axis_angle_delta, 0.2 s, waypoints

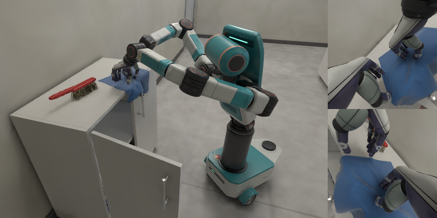R 539 -410 815, 0 -1 -100, 93 -36 1, 23, tips 15 28 122, 21 66 123, 4 67 123, -12 61 120, -28 63 108. L 614 -315 851, 4 -7 -100, -50 86 -8, 48, tips 15 -16 122, 21 -79 123, 4 -79 123, -12 -79 120, -28 -81 107. Camera 910 729 1350, -39 -75 -54, -89 46 0

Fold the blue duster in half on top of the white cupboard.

right position: 0.0 -0.1 -0.3; rotation: 0.27 0.90 -0.34 0.2; gripper: 2.4; thumb: 0.0 -0.2 0.0; index: 0.0 -0.1 0.0; middle: 0.0 -0.1 0.0; ring: 0.0 -0.1 0.0; little: 0.1 -0.1 0.0
left position: 1.1 -1.7 -0.4; rotation: -0.86 -0.51 0.00 7.6; gripper: 4.8; thumb: 0.0 0.0 0.0; middle: 0.0 0.0 0.0; ring: 0.0 0.0 0.0; little: 0.0 0.0 0.0
